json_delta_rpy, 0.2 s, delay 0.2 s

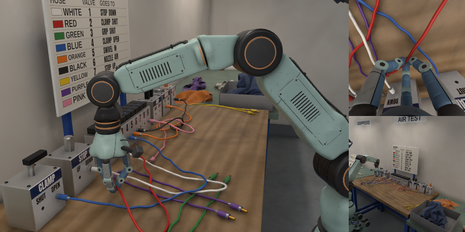R 531 175 53, 0 1 -100, 73 68 0, 0, tips 0 -9 146, 4 0 148, -5 1 149. Base. Camera 175 803 461, 28 -91 -30, -96 -29 -1

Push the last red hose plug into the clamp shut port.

{"arm": {"position": {"x": -18.3, "y": 10.3, "z": 2.1}, "rotation": {"roll": -0.1, "pitch": 0.3, "yaw": 6.4}, "grip": 0.36}}
